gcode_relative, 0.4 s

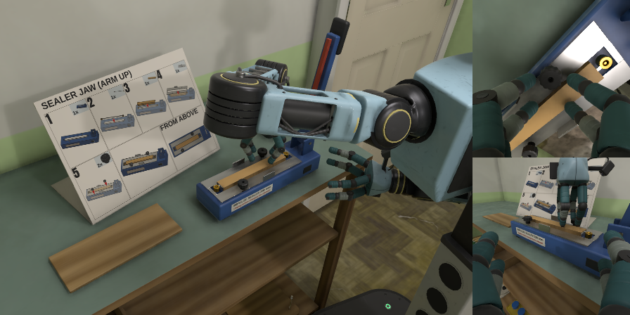R 205 196 92, 56 83 -2, 83 -56 1, 112, tips 19 -66 131, 19 66 131, -19 66 131, -19 -66 131. L 343 318 84, 0 0 -100, -53 -85 0, 33, tips 19 24 131, 19 -25 131, -19 -24 131, -19 24 131. Base. Camera -430 750 757, 71 -33 -62, -39 -92 4

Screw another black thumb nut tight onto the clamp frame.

T2 G91 G1 X-0.8 Y-11.7 Z0.7 A-0.1 B0.0 C36.5 S33.1
